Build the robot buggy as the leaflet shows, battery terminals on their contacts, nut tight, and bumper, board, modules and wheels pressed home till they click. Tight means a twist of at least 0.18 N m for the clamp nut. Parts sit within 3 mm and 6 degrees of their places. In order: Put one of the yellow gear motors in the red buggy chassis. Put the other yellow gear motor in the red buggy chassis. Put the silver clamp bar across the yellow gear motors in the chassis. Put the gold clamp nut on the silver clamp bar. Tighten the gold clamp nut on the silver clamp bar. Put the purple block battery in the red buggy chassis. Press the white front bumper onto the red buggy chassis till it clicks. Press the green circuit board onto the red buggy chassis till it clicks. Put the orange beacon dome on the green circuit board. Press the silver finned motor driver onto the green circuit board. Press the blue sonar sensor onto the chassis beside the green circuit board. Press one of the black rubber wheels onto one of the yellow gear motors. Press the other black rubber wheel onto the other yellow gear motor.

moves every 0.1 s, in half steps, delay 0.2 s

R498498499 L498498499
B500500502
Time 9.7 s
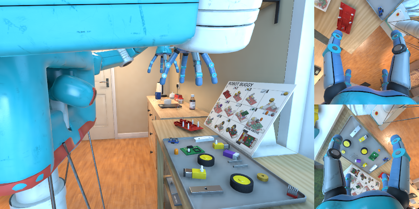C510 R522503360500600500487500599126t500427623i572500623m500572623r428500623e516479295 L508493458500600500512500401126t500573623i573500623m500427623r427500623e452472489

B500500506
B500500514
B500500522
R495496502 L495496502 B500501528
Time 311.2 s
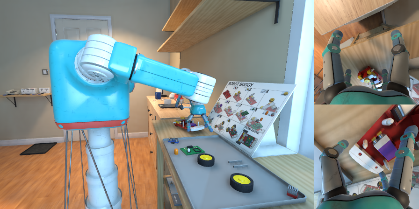C510 R553567456500600500588500548100t500444624i593500611m500557623r404500609e535509386 L547548527500600500585500553126t500573623i572500623m500427623r428500623e479491552

Rm500495500
Rt500501500m500495500
Rt500502500m500495500
Rt500503500m500499500
Rt500504500m500501500
Rt500499500m500499500
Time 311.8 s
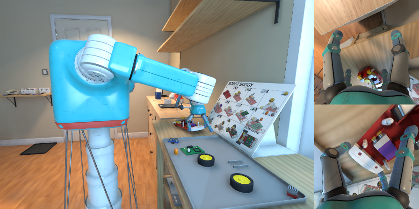C510 R553567456500600500588500548091t500447623i593500611m500551623r404500609e535509386 L547548527500600500585500553126t500573623i572500623m500427623r428500623e479491552

Rt500506500i502500498m500489500r501500501
Rt500512499i499500500m500479498r503500503
Rt500518498i497500502m500472496r506500505
Ri496500503m500474496r507500505
Rt500519498i497500502m500473495r506500505
Ri498500501r505500504
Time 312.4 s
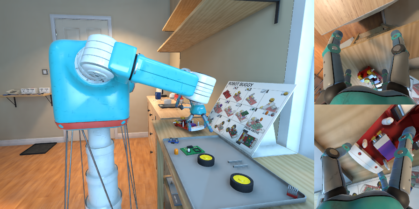C510 R553567456500600500588500548086t500449623i589500615m500549623r407500612e535509386 L547548527500600500585500553126t500573623i572500623m500427623r428500623e479491552

Rr506500504
Ri501500499r505500503
hold
Ri503500498r503500502
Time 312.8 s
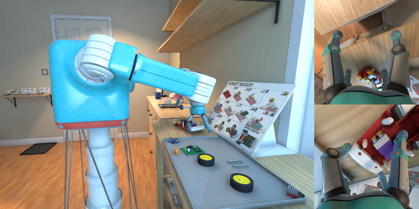C510 R553567456500600500588500548086t500449623i582500619m500549623r414500617e535509386 L547548527500600500585500553126t500573623i572500623m500427623r428500623e479491552

Rr505500503
R497496501
R497494501i503500498r502500501
R497490501
R499490502r501500500
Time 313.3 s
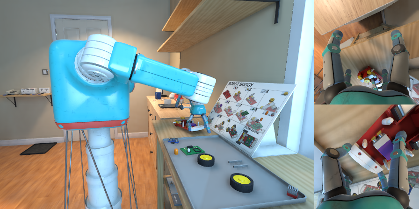C510 R553567456500600500588500548086t500449623i582500619m500549623r420500620e535509386 L547548527500600500585500553126t500573623i572500623m500427623r428500623e479491552

R500492500
R498494499
Rr503500501
hold
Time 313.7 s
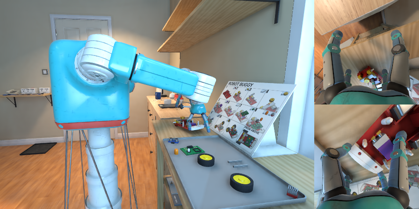C510 R553566456500600500588500548086t500449623i582500619m500549623r421500621e535508386 L547548527500600500585500553126t500573623i572500623m500427623r428500623e479491552

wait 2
R498500499
R498502499
R498502499
R498502499
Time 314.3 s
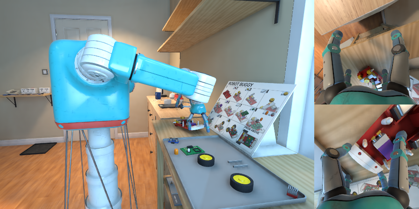C510 R553567456500600500588500548086t500449623i582500619m500549623r424500621e535509386 L547548527500600500585500553126t500573623i572500623m500427623r428500623e479491552

hold
hold
hold
Rt500510500i501500499m500486499
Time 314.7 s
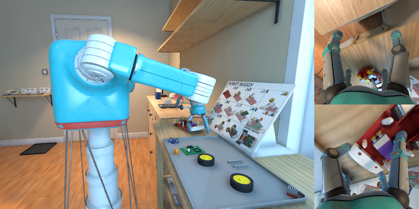C510 R553567456500600500588500548087t500449623i582500620m500549623r424500621e535509386 L547548527500600500585500553126t500573623i572500623m500427623r428500623e479491552

Rt500501500i501500500m500500501
Rt500498500m500501500
Rt500497500i501500499m500503500
Rt500496500m500503499
Rt500492500i504500497m500510500r494500497
Rt500494500i509500494m500509500r489500494
Rt500497500i511500492r488500493
